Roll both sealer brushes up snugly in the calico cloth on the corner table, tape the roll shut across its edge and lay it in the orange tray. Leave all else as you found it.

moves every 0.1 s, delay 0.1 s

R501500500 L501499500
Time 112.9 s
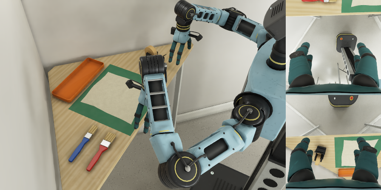C546 R541701518500600500451501413112t519434631i519566631m481566631r481434631e603677551 L505687414500600500549500587112t519566631i519434631m481434631r481566631e523666347

R501497500 L501497500
R501490500e499491500 L501490500e499491501
R502483500e499484500 L502484500e499485501
R502481500e500481500 L502481500e500481500
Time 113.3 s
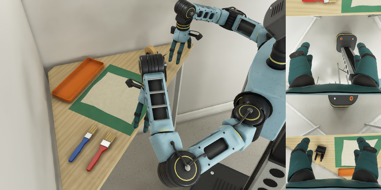C546 R541699518500600500451501413112t519434631i519566631m481566631r481434631e603676551 L505685414500600500549500587112t519566631i519434631m481434631r481566631e523665348

R502486500e500485500 L502485500e499484500
Le499493500
hold
L501500500
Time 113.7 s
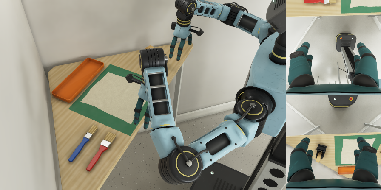C546 R541694518500600500451501413112t519434631i519566631m481566631r481434631e603671551 L505681414500600500549500587112t519566631i519434631m481434631r481566631e523659347

hold
hold
hold
R505501499500488500500e505492504 L504507495500512500500
R508504498500475500500e511482508 L506516490500523500500
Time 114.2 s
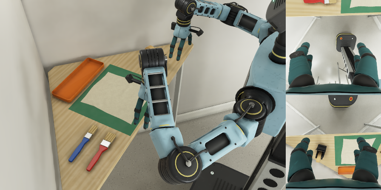C546 R541694518500600500451501413112t519434631i519566631m481566631r481434631e603670551 L505681414500600500549500587112t519566631i519434631m481434631r481566631e523660348

R510506498500466500500e515476510 L508522486500532500500
R511505498500464501500e516474509 L508523485500533500500
R511505498499464500500e514478507 L508523485500534500500
R511506498499464500500e512484505 L508523486500534500500
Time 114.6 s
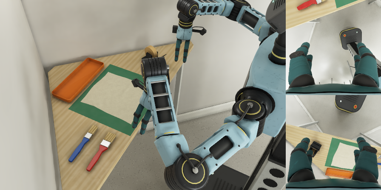C546 R544696518500600501484501401112t519434631i519566631m481566631r481434631e607663554 L507688410500600500574500567112t519566631i519434631m481434631r481566631e528661342

R511507498499464500500e509495504 L508523486500534500500
R511506498500464500500 L507523486500534500500
R511506498500463500500 L507523486500534500500
R511506498500463500500 L508523485500534500500
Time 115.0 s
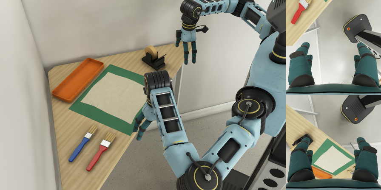C546 R547699517500600500528500404112t519434631i519566631m481566631r481434631e611660556 L509696405500600500595500531112t519566631i519434631m481434631r481566631e535660335

R511506498500464500500 L508523485500534500500
R511506497500464501500 L508523485500534500500
R511506498500464500500 L507523486500534500500
R511506498500464500500 L507522487500532500500e517498489
